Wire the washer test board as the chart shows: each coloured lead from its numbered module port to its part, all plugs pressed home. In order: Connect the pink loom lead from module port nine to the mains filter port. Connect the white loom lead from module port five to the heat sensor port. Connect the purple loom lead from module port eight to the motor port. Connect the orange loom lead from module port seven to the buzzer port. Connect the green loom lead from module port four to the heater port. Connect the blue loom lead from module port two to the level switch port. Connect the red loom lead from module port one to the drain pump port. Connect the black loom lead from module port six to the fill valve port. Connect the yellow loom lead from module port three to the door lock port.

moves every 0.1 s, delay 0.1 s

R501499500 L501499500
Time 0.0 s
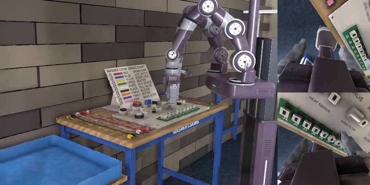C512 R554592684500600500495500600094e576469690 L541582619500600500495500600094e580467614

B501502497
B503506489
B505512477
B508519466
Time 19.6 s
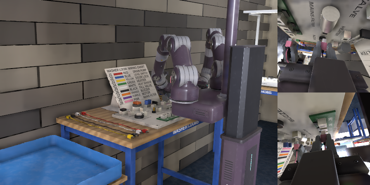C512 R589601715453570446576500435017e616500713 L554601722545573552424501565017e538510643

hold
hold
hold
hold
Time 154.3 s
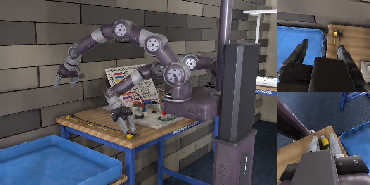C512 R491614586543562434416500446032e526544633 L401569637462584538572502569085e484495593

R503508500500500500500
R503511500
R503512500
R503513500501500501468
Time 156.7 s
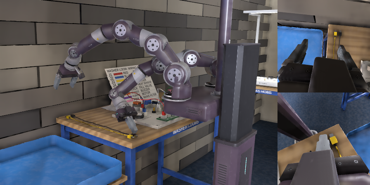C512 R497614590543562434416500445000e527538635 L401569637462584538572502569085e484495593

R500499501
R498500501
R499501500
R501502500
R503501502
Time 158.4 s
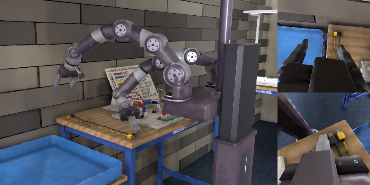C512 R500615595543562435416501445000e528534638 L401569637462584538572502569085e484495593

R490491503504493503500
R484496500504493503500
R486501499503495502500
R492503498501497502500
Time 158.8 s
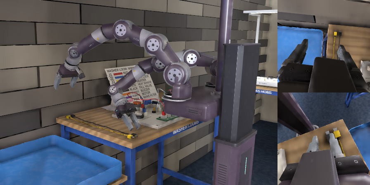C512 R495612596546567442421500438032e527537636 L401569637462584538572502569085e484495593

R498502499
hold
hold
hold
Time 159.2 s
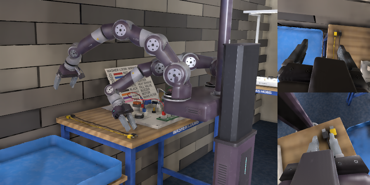C512 R493613596547568444423500436032e526541635 L401569637462584538572502569085e484495593

R501506500
R501511501501501500500
R502510501
R501507500500500500500
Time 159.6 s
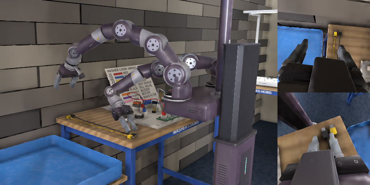C512 R493616596547568444423500437032e526544635 L401569637462584538572502569085e484495593

R503504501
R504501502
R506500505
R508499508
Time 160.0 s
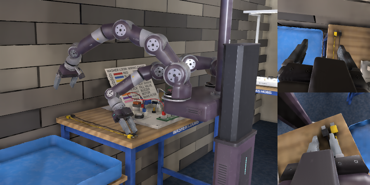C512 R493618596547568444423501436032e526545636 L401569637462584538572502569085e484495593

R510499510
R510499510
R509499508
R508498506
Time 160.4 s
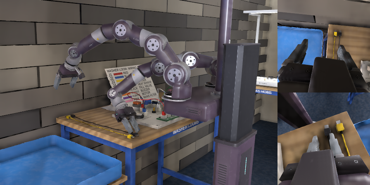C512 R497618600547568444423500437032e526540638 L401569637462584538572502569085e484495593

R504495502
R501492499
R500485498502498501500
R501479498503497503500
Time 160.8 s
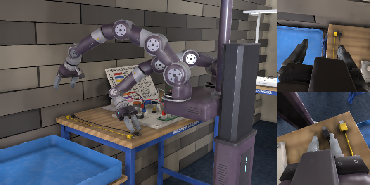C512 R498616601547568444423501436032e527535638 L401569637462584538572502569085e484495593

R501477496503496504500
R502478494503496503500
R502482494503496502500
R501487495503496503500
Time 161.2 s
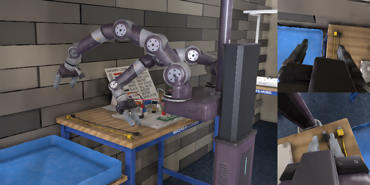C512 R498607599546573450427500432032e529526634 L401569637462584538572502569085e484495593

R501494497502497502500
R502498499
hold
hold
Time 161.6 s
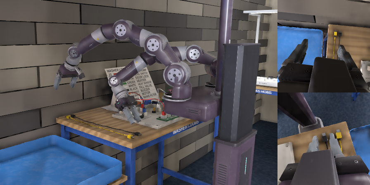C512 R498605598546576454429500430032e529525633 L401569637462584538572502569085e484495593

R504507499496500496500
R505516497492499492500
R505519497491499491500
R505518498492500492500
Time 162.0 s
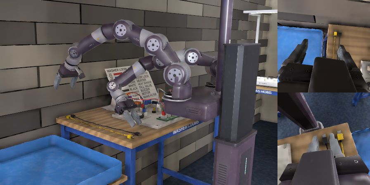C512 R499609597552568449430501429032e527532634 L401569637462584538572502569085e484495593

R504516499495500495500
R503514499
R502510499
R501506499
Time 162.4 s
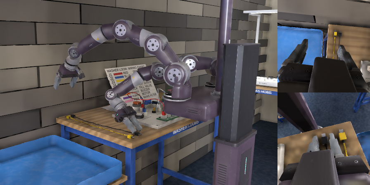C512 R499616597557561445430501429032e526546635 L401569637462584538572502569085e484495593

R501504500
R501502501
R501501501
hold
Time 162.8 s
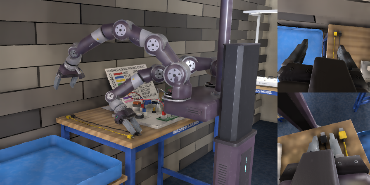C512 R499618597556561445430501429032e526548635 L401569637462584538572502569085e484495593

hold
R502499500500500500468
hold
hold
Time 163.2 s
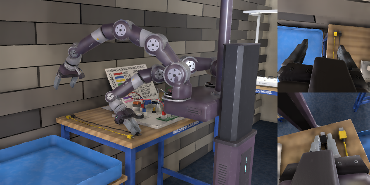C512 R499618597557561445430501429017e526549635 L401569637462584538572502569085e484495593

hold
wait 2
R501488501 L501502502500500500460
R500476502 L501505505500500500460
R499467505501502502500 L501507507500500501467
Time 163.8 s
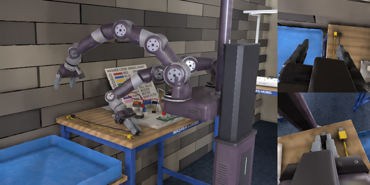C512 R499615597556561445430500429017e526544636 L401570637462585538572502569050e483496594

R498460508502504503500 L501509508
R498457511503504503500 L501511510501498501500
R499458514504503502500 L501514513502496502500
R502462520504504502500 L500519516503495503500
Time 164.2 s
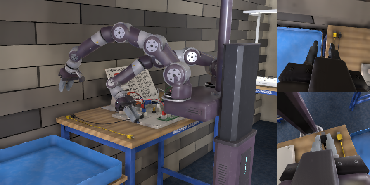C512 R498600600551565444426500433017e527528638 L400574641461584538571502570032e482498596

R504466526503504503500 L501523518503495503500
R508474532503504503500 L503526523502496503500
R511480536504504502500 L504527527502496503500
R514485539504503502500 L507527529503495503500
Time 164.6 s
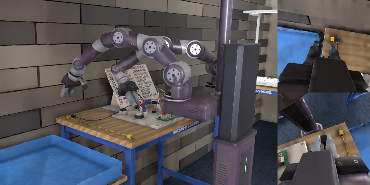C512 R500586613543570444421500439017e535508646 L400586650455581538566502576032e481506603

R515489539503503503500 L510526529503495503500
R515492535503504503500 L511526528503495503500
R513495528504504502500 L510525526502495503500
R508497516 L509521522502495503500
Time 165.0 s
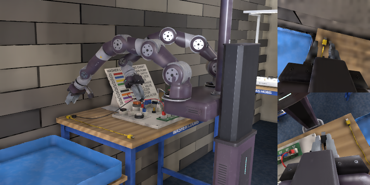C512 R506581628537575445417499444017e541498653 L404599662449578537559501581032e481514612

R503498506 L508516518503496502500
R501499501 L506509511502497502500
hold
L503498501
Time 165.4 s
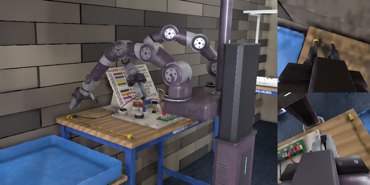C512 R506581631536576446417500444017e542498654 L406605669445575536555500583032e483519615

hold
hold
L502503501501498501500
L503507501501496502500e508517500
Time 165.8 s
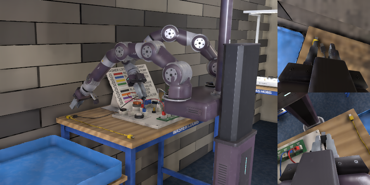C512 R507581631536576445417500445017e542498654 L406605669445575536555500584032e484521615

Re499500500 L504508501501494502500
L505508502501494502500
L506510503502492504500
L507518501502490504500
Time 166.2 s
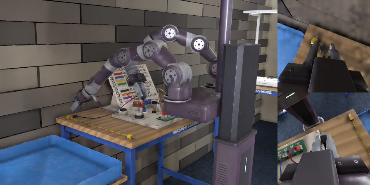C512 R507581631536576446417500444017e542497654 L407608670440573533549500587032e488528615

L505515501502493503500
L502513500
L501508499500500501500
L501505499
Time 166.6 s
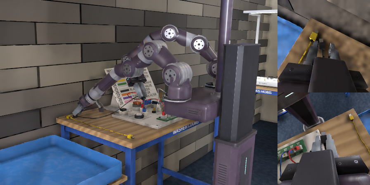C512 R507581631536576445417500445017e542498654 L409616670435570529540499592032e493541614

L501503500e497501503
Re501502500 L501502501e496499503
hold
hold
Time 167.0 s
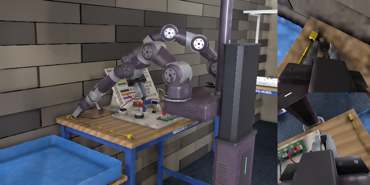C512 R507581631536576446417500445017e542498654 L409618670434570529540500592032e493542615

hold
L501499500500500500468
hold
hold
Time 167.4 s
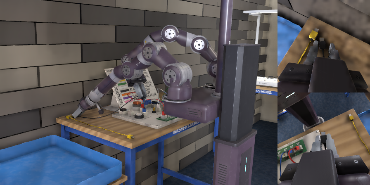C512 R507581631536576446417500445017e542498654 L409618670434570529540500592017e492542615

L502499500
hold
hold
hold
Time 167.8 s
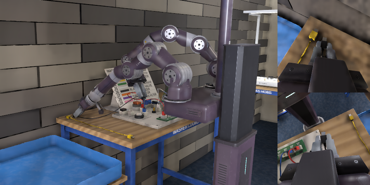C512 R507581631536576445417500445017e542498654 L409618670434570529540500592017e493542615

hold
hold
hold
R501489501 L503486497
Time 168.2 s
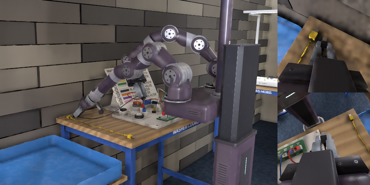C512 R507581631536576445417500445017e542498654 L409618670434570529540500592017e493542615

R501477501 L506471495
R501466501 L510459492
R501461502499498502500 L513453490500499499500
R507462507494491508500 L517454491501496493500
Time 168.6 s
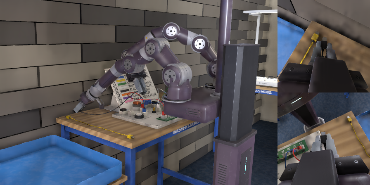C512 R506570631536576446417499444017e546492653 L411605668434569529540500592017e496527612

R515467514488484514500 L521458493503492486500
R522476520485482515500 L527458498503490483500
R527484523485483514500 L533458503503490483500
R530490524485485513500 L538461508504490483500
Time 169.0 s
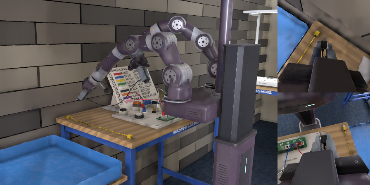C512 R513558638533573440434473430017e555484658 L421586666445580525528489595017e499504611

R531493525485486513500 L541465512504490482500
R530496525485488514500 L543468515504491482500
R529497525485490515500 L544471516504491482500
R529498525486492517500 L545473516504490482500
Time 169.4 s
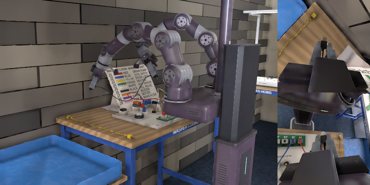C512 R526555648530566430456445429017e563481665 L438572671463590523509479597017e506493611

R529499526487494519500 L547475517505490483500
R529500525489496521500 L549478519506490484500
R529500523492498523500 L550482521507490485500
R528500524496499525500 L549486525508490486500
